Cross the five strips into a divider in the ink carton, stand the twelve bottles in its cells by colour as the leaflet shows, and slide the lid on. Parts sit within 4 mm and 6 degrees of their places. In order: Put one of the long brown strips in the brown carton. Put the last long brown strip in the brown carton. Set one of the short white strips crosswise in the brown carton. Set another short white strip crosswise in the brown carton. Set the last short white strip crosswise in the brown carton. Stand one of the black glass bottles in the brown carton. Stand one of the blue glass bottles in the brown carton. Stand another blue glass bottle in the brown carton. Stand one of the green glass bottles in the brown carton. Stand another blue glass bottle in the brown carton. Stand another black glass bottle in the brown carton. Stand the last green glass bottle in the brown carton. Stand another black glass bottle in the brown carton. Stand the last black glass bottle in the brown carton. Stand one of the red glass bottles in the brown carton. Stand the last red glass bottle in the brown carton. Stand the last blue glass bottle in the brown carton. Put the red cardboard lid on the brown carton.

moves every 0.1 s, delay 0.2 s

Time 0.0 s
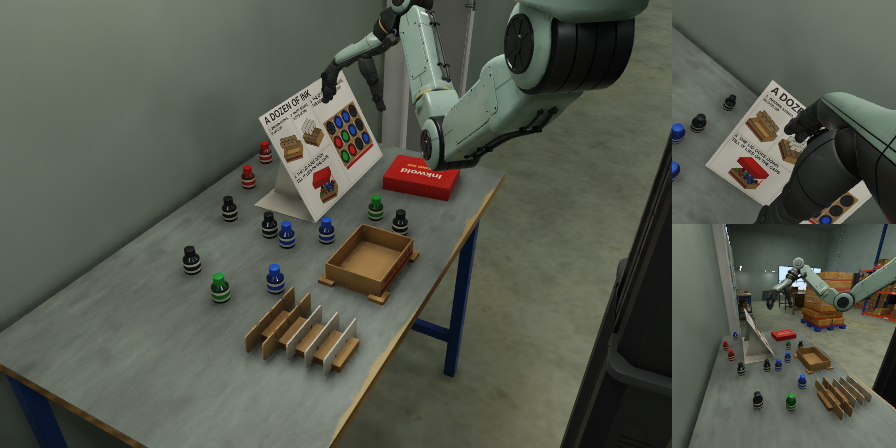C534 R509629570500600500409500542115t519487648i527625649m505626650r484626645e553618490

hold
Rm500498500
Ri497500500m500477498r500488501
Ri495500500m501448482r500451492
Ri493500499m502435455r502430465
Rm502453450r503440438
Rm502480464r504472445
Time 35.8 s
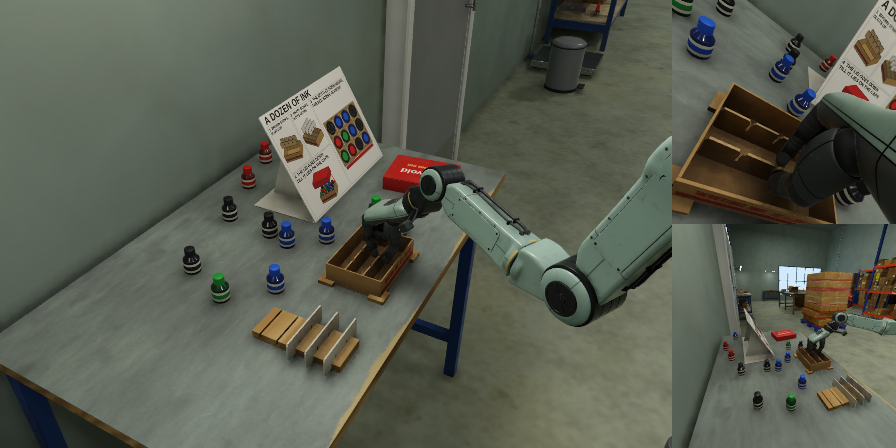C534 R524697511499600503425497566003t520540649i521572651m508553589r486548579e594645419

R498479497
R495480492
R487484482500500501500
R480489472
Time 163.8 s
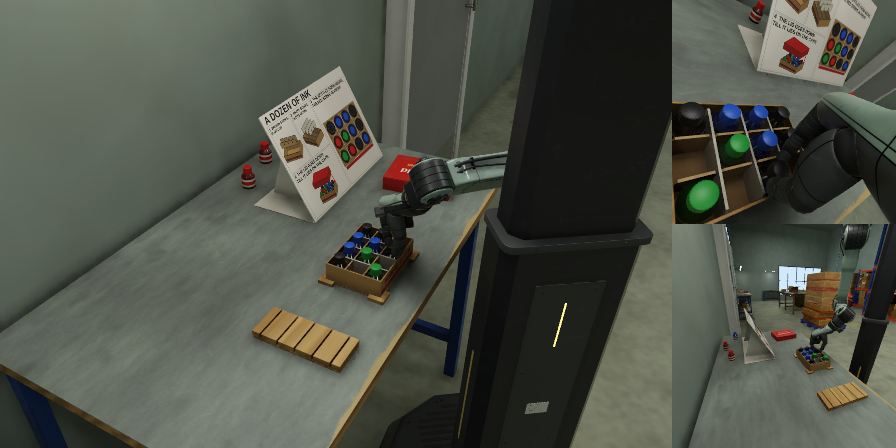C534 R530691511500600501473499596011t520534648i521575650m508554576r486552567e621632517

R500498500t500492500i499508499m500500502r500498504
R500489501500501500500t500491500i499508499m500497505r500497507
R500479503500502500500t500494500i499505500m500498509r500497508
R497478512500506499500t499500500m500499509r500499507
R494482522500510498500t500503500m499501507r500500505
R491488530500512498500m500500503r500500504
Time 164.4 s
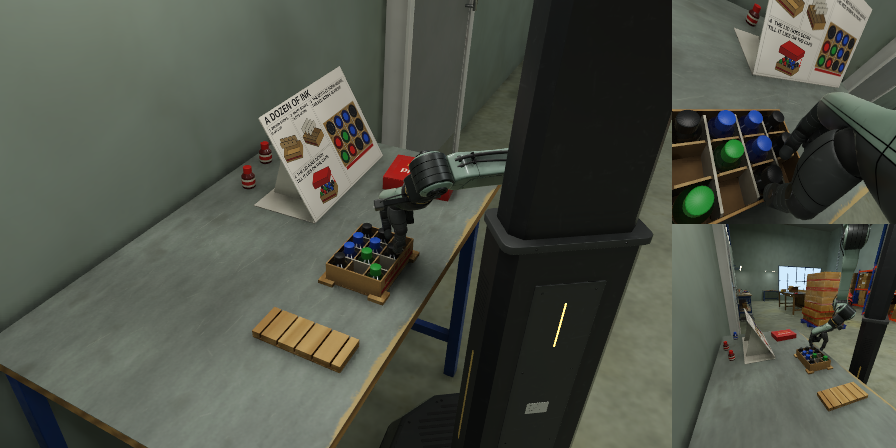C534 R530686511500600501474499597022t520526648i520583650m508551581r487549574e621632517

R489493536500514499500m500501502
R489495540500515499500m500501502
R490495540500515498500
R491498534500512498500
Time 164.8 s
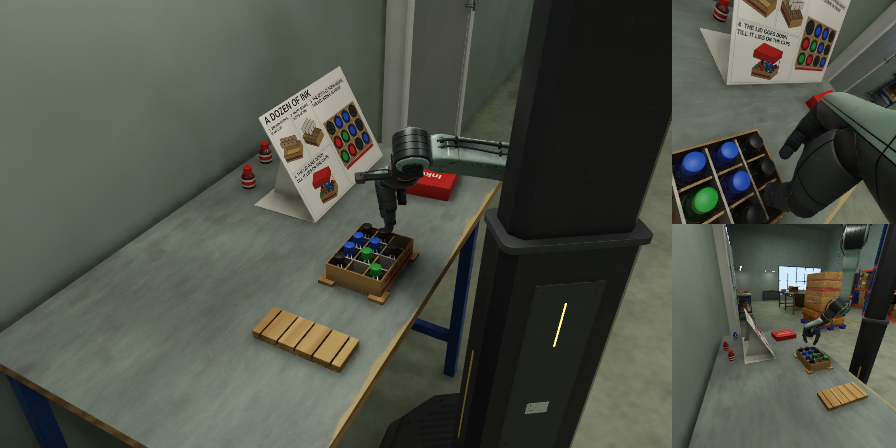C534 R527680524502600499492501600019t520529648i520584650m508552588r487549579e616634509

R493503525501507499500
R496504514502503500500
R499502505
hold
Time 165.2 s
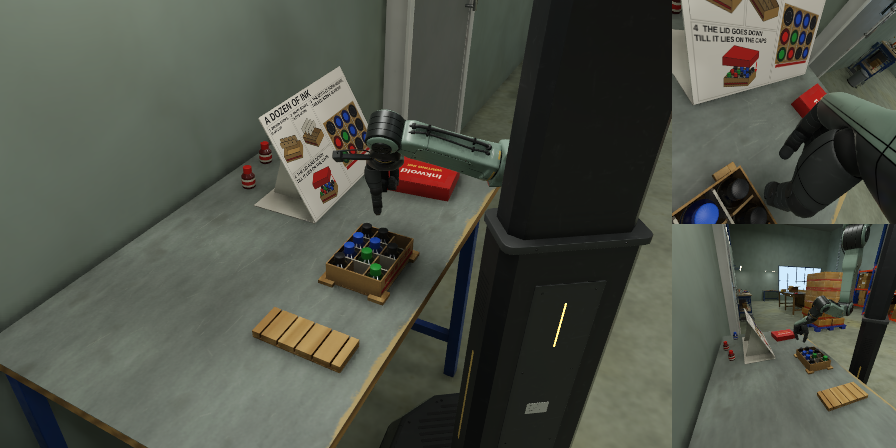C534 R523680538504600497509503600020t520529648i520584650m508553589r487549579e607636504

hold
hold
B502500503
B507500511
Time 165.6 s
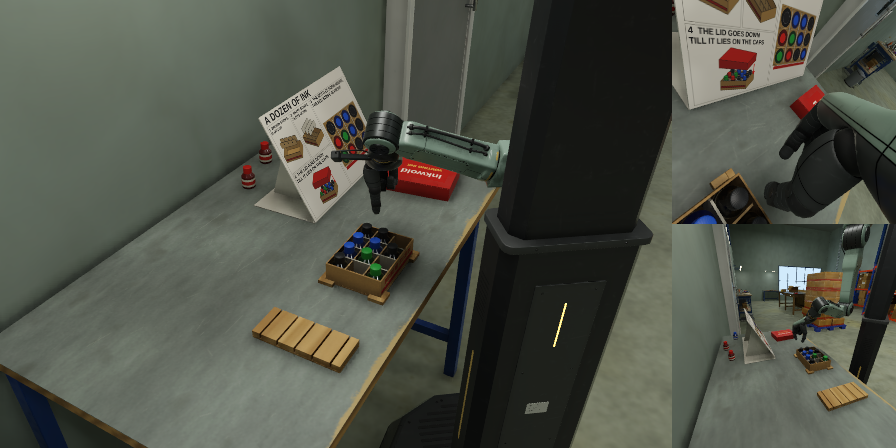C534 R523680540504600498510501600020t520529648i520584650m508553589r487549579e606636504

B513500523
B519501535
B525501544
R499500501 B529501550
